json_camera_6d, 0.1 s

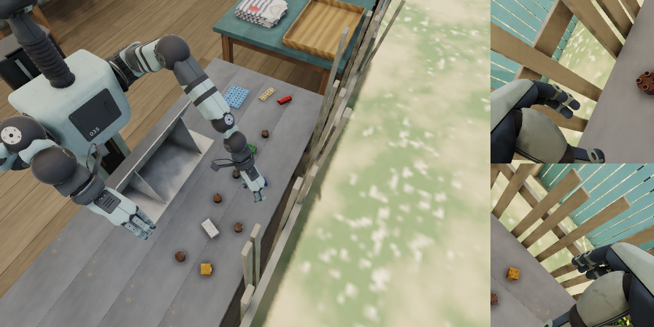R -258 126 625, -1 52 85, 88 41 -24, 81, tips 13 -10 103, 18 89 104, 3 89 105, -11 90 102. L 21 98 911, -1 52 86, -65 -66 39, 49, tips 13 -8 105, 20 -71 105, 5 -70 105, -8 -34 55. Base. Camera 945, 1 -52 -86
{"right": {"position": [-0.258, 0.126, 0.625], "rotation": [0.481, -0.747, 0.459, 0.877, 0.415, -0.244], "gripper": 0.081, "thumb": [0.013, -0.010, 0.103], "index": [0.018, 0.089, 0.104], "middle": [0.003, 0.089, 0.105], "ring": [-0.011, 0.090, 0.102]}, "left": {"position": [0.021, 0.098, 0.911], "rotation": [-0.762, 0.549, -0.343, -0.647, -0.656, 0.388], "gripper": 0.049, "thumb": [0.013, -0.008, 0.105], "index": [0.020, -0.071, 0.105], "middle": [0.005, -0.070, 0.105], "ring": [-0.008, -0.034, 0.055]}, "base": [0.000, 0.000, 0.000]}

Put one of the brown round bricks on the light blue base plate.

{"right": {"position": [-0.258, 0.125, 0.625], "rotation": [0.481, -0.748, 0.458, 0.877, 0.414, -0.244], "gripper": 0.081, "thumb": [0.013, -0.010, 0.103], "index": [0.018, 0.089, 0.104], "middle": [0.003, 0.089, 0.105], "ring": [-0.011, 0.090, 0.102]}, "left": {"position": [-0.002, 0.141, 0.906], "rotation": [-0.762, 0.551, -0.341, -0.648, -0.655, 0.388], "gripper": 0.049, "thumb": [0.013, -0.008, 0.105], "index": [0.020, -0.071, 0.105], "middle": [0.005, -0.070, 0.105], "ring": [-0.008, -0.034, 0.056]}, "base": [0.000, 0.000, 0.000]}
